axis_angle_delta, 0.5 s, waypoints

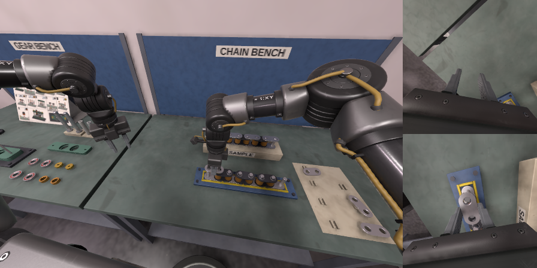R 469 32 84, 0 -1 -100, 100 6 0, 36. L 431 404 171, 0 0 -100, 68 -73 0, 39. Base. Camera 133 17 562, 74 15 -66, 20 -98 0

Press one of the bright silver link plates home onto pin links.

right position: 0.0 0.1 -0.4; gripper: 0.0
left position: 0.0 0.0 0.0
base: 0.0 0.0 0.0
